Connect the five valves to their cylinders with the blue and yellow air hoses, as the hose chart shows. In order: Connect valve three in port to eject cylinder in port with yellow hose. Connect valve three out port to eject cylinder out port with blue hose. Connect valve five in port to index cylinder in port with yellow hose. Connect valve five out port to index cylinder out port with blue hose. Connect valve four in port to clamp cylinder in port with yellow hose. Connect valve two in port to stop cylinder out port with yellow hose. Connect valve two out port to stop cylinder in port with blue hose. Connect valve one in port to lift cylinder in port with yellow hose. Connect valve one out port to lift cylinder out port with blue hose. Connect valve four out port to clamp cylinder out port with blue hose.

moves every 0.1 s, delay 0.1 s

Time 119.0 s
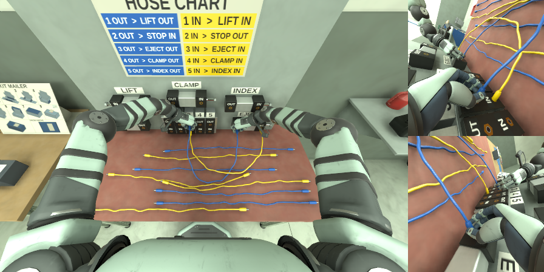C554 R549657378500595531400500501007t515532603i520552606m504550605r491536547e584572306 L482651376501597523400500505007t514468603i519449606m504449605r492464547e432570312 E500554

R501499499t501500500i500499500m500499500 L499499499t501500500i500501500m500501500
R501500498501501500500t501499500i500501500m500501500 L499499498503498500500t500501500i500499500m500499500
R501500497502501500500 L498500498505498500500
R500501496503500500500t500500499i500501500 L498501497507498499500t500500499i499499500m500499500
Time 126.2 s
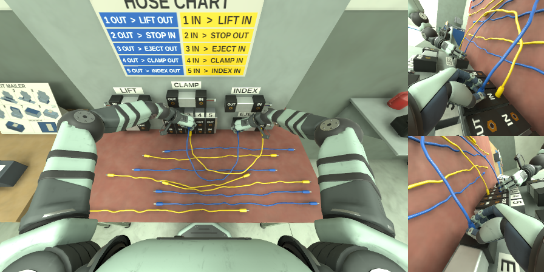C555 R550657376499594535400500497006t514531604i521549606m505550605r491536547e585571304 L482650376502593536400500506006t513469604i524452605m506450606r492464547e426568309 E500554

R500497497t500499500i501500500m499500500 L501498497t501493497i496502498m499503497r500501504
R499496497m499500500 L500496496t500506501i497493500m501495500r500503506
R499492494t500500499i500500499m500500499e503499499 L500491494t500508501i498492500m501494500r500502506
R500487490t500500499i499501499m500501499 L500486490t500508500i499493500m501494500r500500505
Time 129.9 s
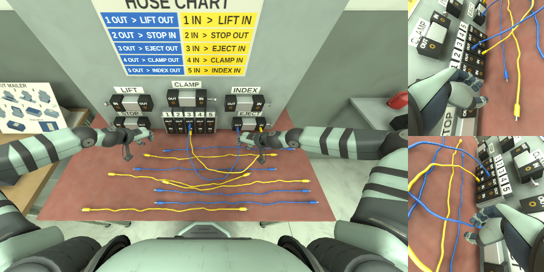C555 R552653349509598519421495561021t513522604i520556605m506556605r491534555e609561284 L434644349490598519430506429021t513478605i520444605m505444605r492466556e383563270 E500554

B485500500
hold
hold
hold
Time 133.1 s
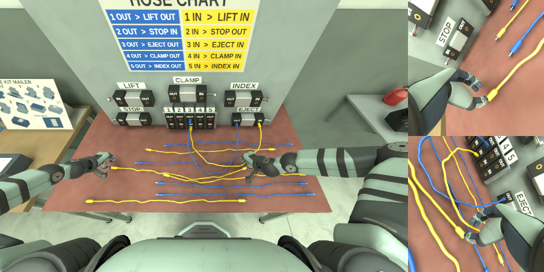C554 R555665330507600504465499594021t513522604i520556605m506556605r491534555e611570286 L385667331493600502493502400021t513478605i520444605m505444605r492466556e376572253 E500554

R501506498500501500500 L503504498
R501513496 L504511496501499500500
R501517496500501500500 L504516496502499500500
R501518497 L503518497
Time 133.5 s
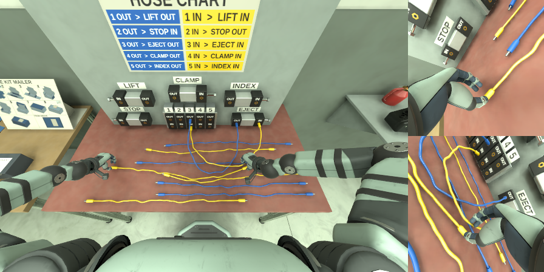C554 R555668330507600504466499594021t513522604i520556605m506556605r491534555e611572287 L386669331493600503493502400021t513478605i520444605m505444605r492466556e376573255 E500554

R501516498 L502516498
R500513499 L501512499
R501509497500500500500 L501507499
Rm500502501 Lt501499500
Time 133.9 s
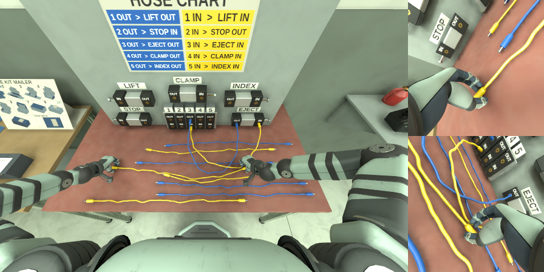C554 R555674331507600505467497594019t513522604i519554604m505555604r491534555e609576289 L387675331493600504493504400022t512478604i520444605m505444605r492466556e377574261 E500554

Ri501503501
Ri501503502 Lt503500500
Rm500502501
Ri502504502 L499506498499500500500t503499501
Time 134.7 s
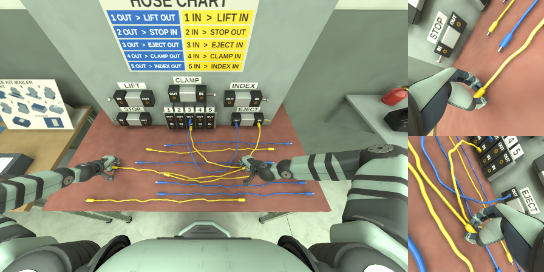C554 R554674331506600506467496594020t513522604i519554605m505555605r491534555e608576290 L386675332492600502493501400021t511478604i520445605m505444605r492466556e377574263 E500554

Ri502506502 Lt502493498i500503499m500503499
Lt501495499i500501500m500501500r500500498
R501508497t500501500i502503501m500500501 Lt501498500i500499500m500499500r500500498
R502501497t500502500i501501501m500499500 Li500497501
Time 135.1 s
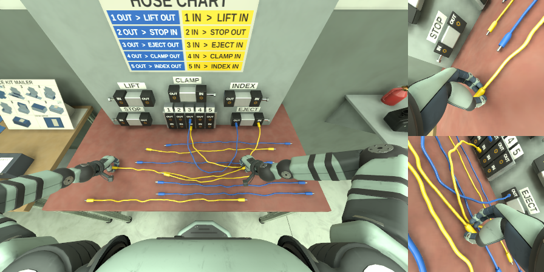C554 R555674331506600506467496594020t513522604i519554605m505555605r491534555e609576290 L386676332492600502494501400015t512475603i520448604m505447604r492466553e377574263 E500554

R503493498t500509498i500497499m500496498r500500499 Lt501500501m500498500
R508491500t499500500i500499500m500498500r500501500 Lt501501501r500500501
R515493501t499500500i500499500r500500501
R520497501t501510497i499494498m499495498r500500499
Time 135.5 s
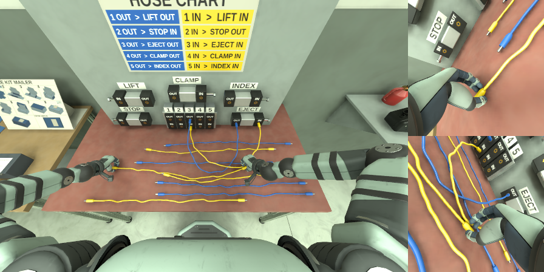C554 R557671330507600504467498594014t513526604i520554605m506553605r491534555e611573286 L386675332492600501494501400018t511477604i520447605m505445605r492466552e377574262 E500554

R521499502t500499501i500499500m500499500r500499500e513499484 Lr500500501
R518500502t500499500i500499500m500499500r501500500 Lr500500501
R515501501t501507498i499496499m500496499r500500499 Lr500500501
R508504501t500498501i500501501m500501501r500501500 Li500498500r500500501
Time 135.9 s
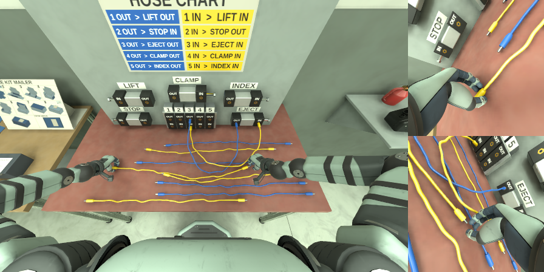C554 R565671331507600504467498594011t513528604i520552605m505551605r492533555e615572281 L386675332492600501494501400018t511476604i520446605m505445605r492466553e377574262 E500554

R502508500m500502501r500500501 Lt501501500
R499510499i501503501r500500501
R499508500
R499505500 Lt502498500i500500501m500501500
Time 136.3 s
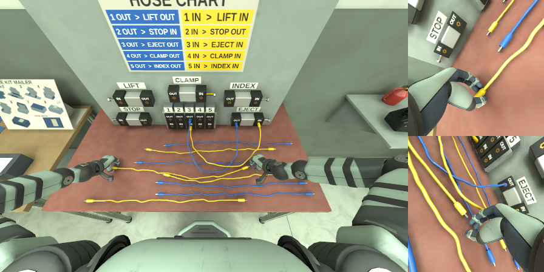C554 R568674331507600504467498594012t513527605i520552606m505551605r492534556e615574281 L386675331492600501494501400019t511477604i520446604m505445605r492466554e377574262 E500554

Lt502493499i500502500m500503499r500500498
R500503499
Rt501500500 L499506497499500500500t502495499m500501500r500500498
Lt501500500i500500501m500499500r500500498
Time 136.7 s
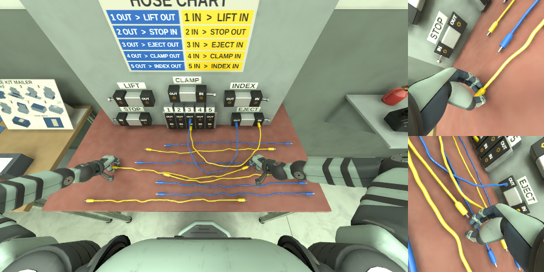C554 R568674331507600504467498594013t512526605i520552605m505552605r492534556e615574282 L387676332492600502494502400013t512473603i520446605m505447604r492466552e377574262 E500554

R500503499t501499500i500502500m500502500 L499505496t500505501i500499501m500499501
R499502502t501497500i500505500m500504500 Lr500500501
R498502505t501496500i500506500 Li500497501m500498501r500500502
R497502507 Lr500500503
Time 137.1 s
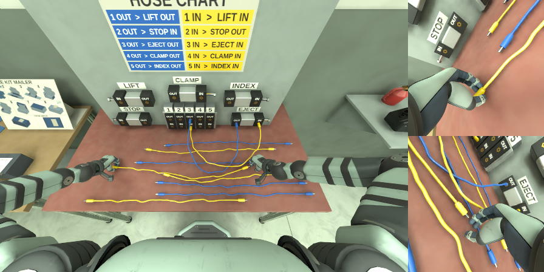C554 R568674332507600504467499594016t512525605i520553605m505554605r492534556e615574282 L387675332492600502494502400014t512474603i519447605m505446605r492466551e377574262 E500554

R497502506i500501500
R492502501i500499500
R485502496t501504499
R480502493t503504499i500499500
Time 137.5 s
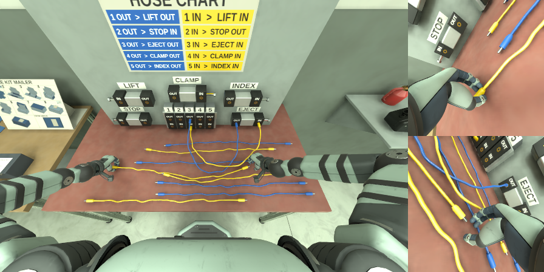C554 R565674333507600504467499594023t511520604i520556605m505556605r492534556e612574285 L386675332492600502494502400016t512474603i519447605m505445605r492466554e377574262 E500554

R479502492t502505499m500498499
R481501492t501508499i500498500m500496499r500500498
R485502493t501512497i499496499m500494498
R490503495t501511497i499496499m500494498r500500497
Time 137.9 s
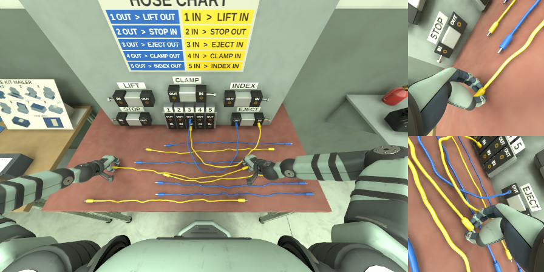C554 R558675331507600504467498594016t513526603i520554605m505554605r492534555e610575288 L387675332492600502494502400016t512474603i519447605m505445605r492466554e377574262 E500554

R494504496t500494502i501503501m500504501r500500501
R496504497t500492502i501505501r500500502
Rt500491502i502505502m500505501
Rt501491502i501505502m500502501
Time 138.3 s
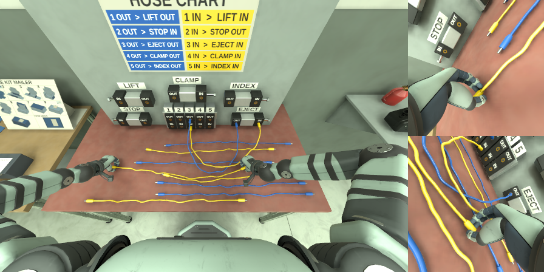C554 R555675330507600505467498594013t511528603i519553604m505555605r492534554e608576289 L387675332492600502494502400016t512474603i519447605m505445605r492466554e377574262 E500554

R500505497t502490502i501505502m500500501
Rm500499500
Rt502496501i501502501m500498499 Lt501501501i500500501m500502500r500500501
R500506497502500501500t501502500i501497500m500495499 Lt501496500i500502500m500504499r499500500
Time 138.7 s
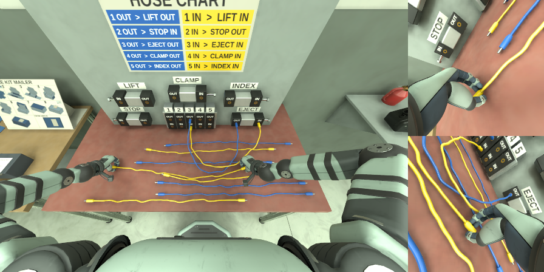C554 R555675331507600505467498594018t512525604i520553605m505556606r492534555e608576289 L387675332492600502494502400016t512474603i519447605m505445605r492466554e377574262 E500554

R500506496505500502500t501503501i500496501m500495500 Lt501491498i500504499m500507498r500500498
Ri500495500m500495500 L499506496t502486496i499507498m500508497
R501507498t502504501i500494500m500495500 Lr500500498
Rt503501500i500497499m500499500 Lm500507498r500500498
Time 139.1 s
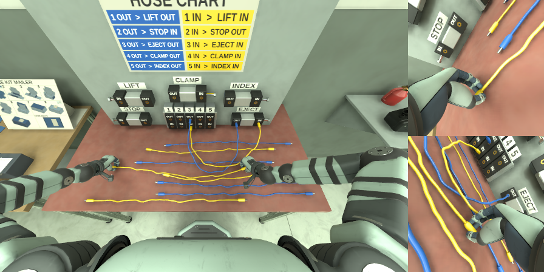C554 R555674330505599509467493594012t510527604i520551606m505551605r492534555e610577288 L387676332492600502494502400008t513470603i519450604m505448604r492466553e377574263 E500554

Rt503508498i499494498m500496498r500500499 Li500505499r500500498
R502504499t504514496i498491497m500493497r500500498 L499502497t501490497r500500498
R501499499t504518494i498489496m499491496r500500497 L499498497m499507497r500500498
R500493499502500497500e502498498 L501492497499501503500
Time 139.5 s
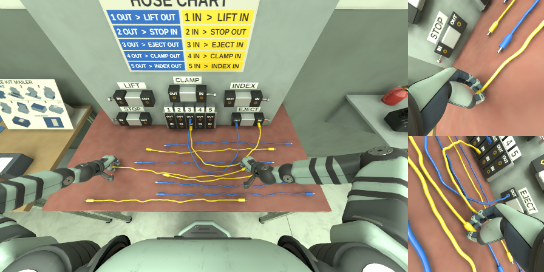C554 R555674330505599509467493594009t510527604i521549606m506550605r492534554e610577288 L387675332492600502494502400007t513469603i519451604m506449605r492466550e377574262 E500554

R498487498503500494500r500500498e500497500 L503486497500501506500t500491497m499507498r500499498e497498489
R499489497502500496500r500500498e499497501 L502488497501500505500t500493498i499503499m500506498
Rr500500498
L501498499r500499499
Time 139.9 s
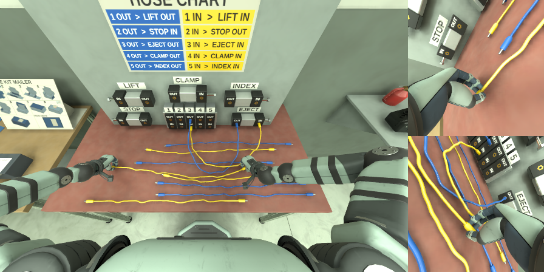C554 R555671329511599511467493594009t510527604i521548606m505549605r492534551e611576287 L387672330486599502493501400007t513470604i519451605m505449605r492465548e376573257 E500554

Rr500500498 Li500504499
hold
hold
Rr500501498
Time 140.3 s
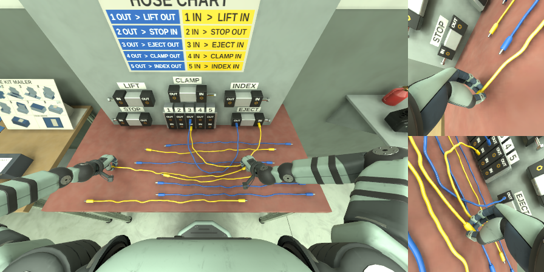C554 R555671329511599511467493594008t510527604i521548606m505549605r492534549e610576286 L387672330486599502493501400007t513470604i520452605m506449605r492464547e376573257 E500554

L500502499500500498500
L499507500499500495500
L498509500499500495500
Rr500501499 L499508499
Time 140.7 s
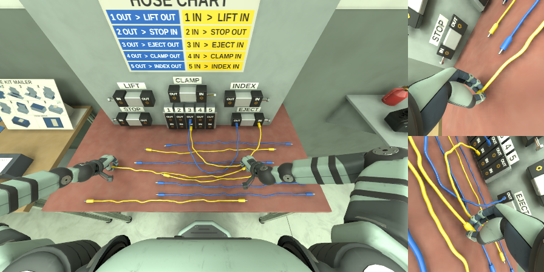C554 R555671329511599511467493594008t510527604i521548606m505549605r492535547e610576287 L387674331491600501493500400007t513470604i520452605m506449605r492464547e377574259 E500554

L500505499
L501502498
Lt501491497m499506498
L500501499t501489496i499504498m499507497
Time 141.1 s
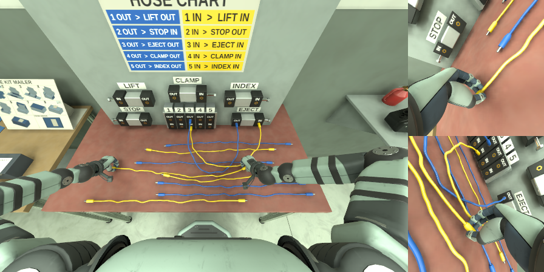C554 R555671329511599511467493594008t510527604i521548606m505549605r492536546e610576287 L387676331492600501493500400007t513470604i520452605m506449605r492464547e377574260 E500554

L500501499t501488496i499505498m499508497
L500498499t501490497i499504499m500507498
L500494499t500497499i500499500m500502499r500501503
L500490500501500500500t499505501i500494501m501496500r500500506
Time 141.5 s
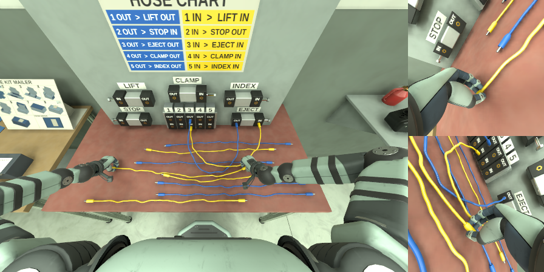C554 R555671329511599511467493594008t510527604i521548606m505549605r492536546e610576287 L387675330492600501493500400007t513470604i520452605m505449605r492464547e377574259 E500554

L501488500t499507501i500492501m500495500r500502507
L502488500t499508501m500495500r500501506
L501489500t500504500m500497500r500501503
L501489500m500499500
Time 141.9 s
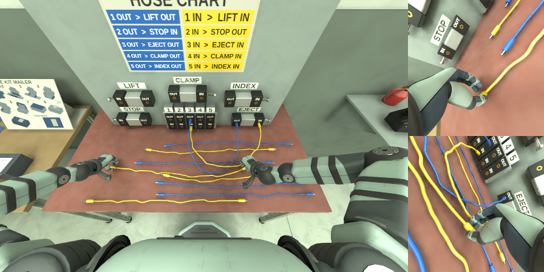C554 R555671329511599511467493594008t510527604i521548606m505549605r492536546e610576287 L387671331492600502493501400020t512477605i520444606m505444605r492466555e376573256 E500554

L501489500
L500491500
hold
hold
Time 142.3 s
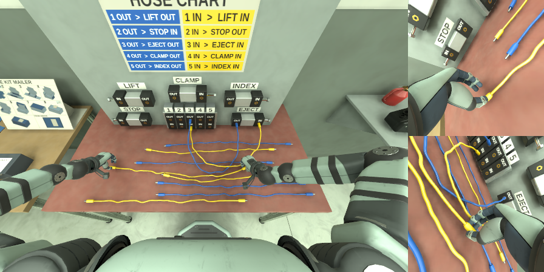C554 R555671329511599511467493594008t510527604i521548606m505549605r492536546e610576287 L387667331492600502493501400021t513477604i520444606m505444605r492466555e376572254 E500554

hold
L496506499
L492513500499500500500
L493517501
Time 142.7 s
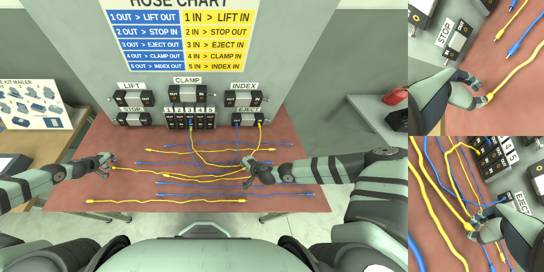C554 R555671329511599511467493594008t510527604i521548606m505549605r492536546e610576287 L386668331492600501493501400021t513477604i520444606m505444605r492466555e376572254 E500554

L496518500
L498516499500501500500
L500511499
L500507497
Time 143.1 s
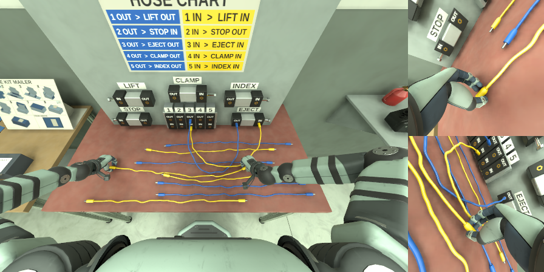C554 R555671329511599511467493594008t510527604i521548606m505549605r492536546e610576286 L384675332492600501492500400020t513477604i520445605m505444605r492466555e378574261 E500554

hold
L500507497i501497500
hold
Lt501499501i501500501m500502500
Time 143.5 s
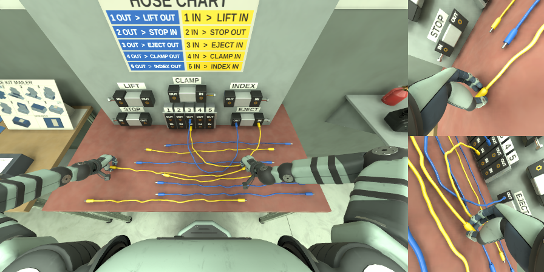C554 R554671330510599511467493594008t510527604i521548606m505549605r492536546e610576287 L383676333492600501492501400020t512478604i519446605m505444605r492466555e377574263 E500554

L499506496502500500500t501496501i500502501m500505500
L499506496504500500500i500503501m500505500
L499507496503500500500t501494500i500506500m500505500
Lt501493500i500506500m500505500
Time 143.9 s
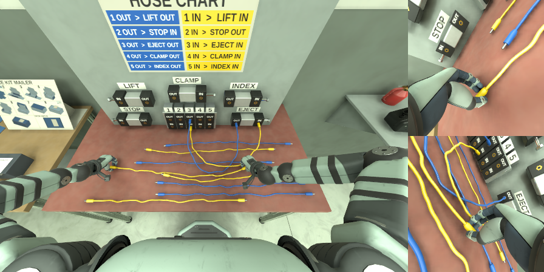C554 R554671330510599511467493594008t510527604i521548606m505549605r492536546e609576287 L383675333492600504492503400017t511477605i520447606m505448605r492466555e377574262 E500554

Lt502492500i500507500m500505500
L498507498t502494500i500507500m500506500
L498504498t502492498i500503499m500502499
L498500497t503486495i499505497m500504497r500500498
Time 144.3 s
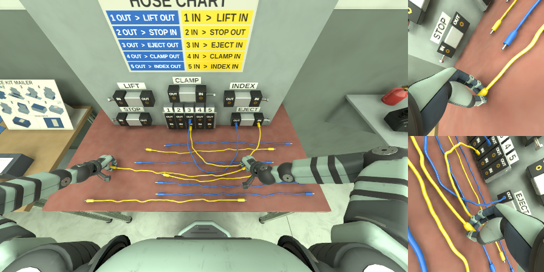C554 R554671330510599511467493594008t510527604i521548606m505549605r492536546e609576288 L383675333492600505492504400011t511476606i520453607m505452606r492466555e377574262 E500554

L500493497501500503500t503480493i498507496m499506496
L502487498502500506500i498508495m499507496r500500497
L503489498501500505500m499508496
L502495498r500500498
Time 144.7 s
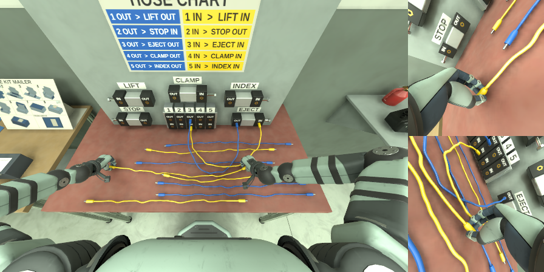C554 R555671329511599511467493594008t510527604i521548606m505549605r492536546e611576286 L384673331488599506492505400009t511473605i521453606m505452605r492466553e377573257 E500554

Lr500500498
hold
Lr500500498
hold
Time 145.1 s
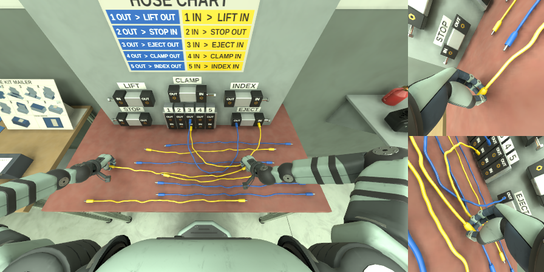C554 R555671329511599511467493594008t510527604i521548606m505549605r492536546e610576286 L384672331486599506492504400009t511473605i521453605m505452605r492466551e376573257 E500554

R499495498501500498500t504522491i496488495m500490495 L502494498500500502500t503477492i497511496m500510495r500499498
R497488497502500494500t505524491i496487495m500489495 L505486498501500506500t503476491r500499498
R495482497503500491500 L507480499501500510500i497512495m500511494
R494478496504500489500 L507477499501500512500r500499499
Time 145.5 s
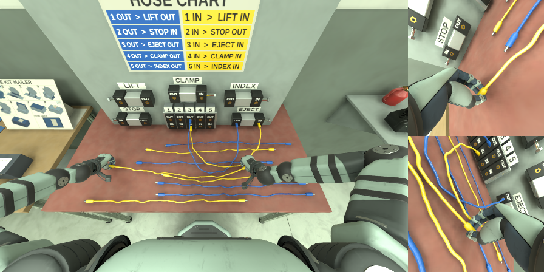C554 R554667329516598513466493594008t510528604i520548606m505549605r492536546e608573289 L385668331480598506492505400008t511473605i520453606m505452605r492465548e375573254 E500554

R493476497504500488500 L508475499501500512500
R494476497504498489500e475490521 L512473498501501513500
R496475498504497490500e469488526 L515472499501502513500
R498473500504496490500e465487524 L520470499501503512500
